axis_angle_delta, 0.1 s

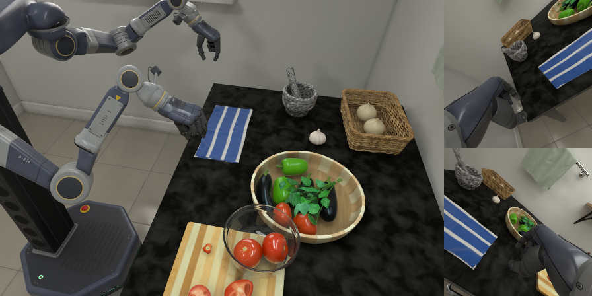R 589 34 143, 21 2 -98, 97 8 21, 17, tips 15 24 125, 15 69 126, 6 44 74, -10 40 66, -21 39 60. L 521 484 152, 1 0 -100, -100 0 -1, 17, tips 15 -24 124, 15 -69 125, 6 -44 75, -10 -40 66, -22 -39 59. Camera 806 -631 734, -15 72 -68, 98 21 1

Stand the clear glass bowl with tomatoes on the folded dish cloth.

right position: -0.1 -0.2 -0.1; rotation: -0.31 0.84 -0.44 0.2; gripper: 1.7; thumb: 0.0 0.0 0.0; index: 0.0 0.0 0.0; middle: 0.0 -0.1 -0.1; ring: 0.0 0.0 -0.1; little: 0.0 0.0 0.0
left position: -0.3 0.3 0.0; rotation: -0.14 0.96 0.23 0.6; gripper: 1.7; thumb: 0.0 0.0 0.0; index: 0.0 0.0 0.0; middle: 0.0 0.0 -0.1; ring: 0.0 0.0 -0.1; little: 0.0 0.0 0.0
